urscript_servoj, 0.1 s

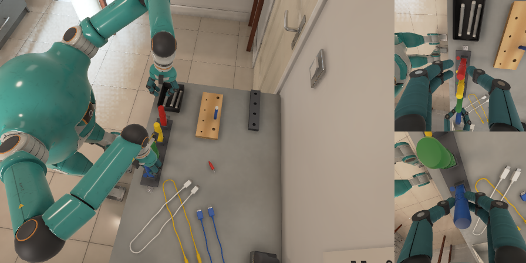R joints 139 76 -92 121 111 -83 88, 436 -165 116, 0 0 -100, 96 -28 0, 16, tips 0 -17 144, 12 15 145, -12 17 146. L joints 142 63 -83 104 -57 96 73, 438 101 198, -12 0 -99, 99 1 -12, 24, tips 0 21 146, 12 -20 146, -12 -21 146. Torso joints 330. Base. Camera 639 -433 948, -6 46 -89, 99 15 2
servoj([2.4305, 1.3220, -1.6140, 2.1065, 1.9341, -1.4481, 1.5348]) # right
rq_move(223) # right
set_thumb([0.000, -0.017, 0.144]) # right
set_index([0.012, 0.015, 0.145]) # right
set_middle([-0.012, 0.017, 0.146]) # right
servoj([2.4843, 1.0990, -1.4471, 1.8153, -0.9899, 1.6782, 1.2796]) # left
rq_move(206) # left
set_thumb([0.000, 0.021, 0.146]) # left
set_index([0.012, -0.020, 0.146]) # left
set_middle([-0.012, -0.021, 0.146]) # left
set_torso([0.330])
set_base([0.000, 0.000, 0.0000])

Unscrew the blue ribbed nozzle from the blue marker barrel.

servoj([2.3752, 1.3306, -1.5414, 2.1140, 1.9180, -1.4753, 1.0585]) # right
rq_move(253) # right
set_thumb([0.000, 0.006, 0.133]) # right
set_index([0.012, -0.001, 0.139]) # right
set_middle([-0.012, -0.003, 0.138]) # right
rq_move(205) # left
set_index([0.012, -0.021, 0.146]) # left
set_middle([-0.012, -0.020, 0.146]) # left
set_base([0.000, 0.000, 0.0001])
